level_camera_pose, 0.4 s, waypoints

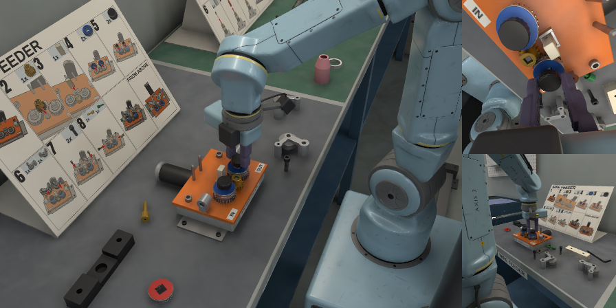R 6 610 680, 0 100 0, -71 0 71, 25. Camera 698, -2 66 75, 100 3 0
R501652420500600500429500571025

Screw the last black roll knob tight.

R499653419500600500499500600016
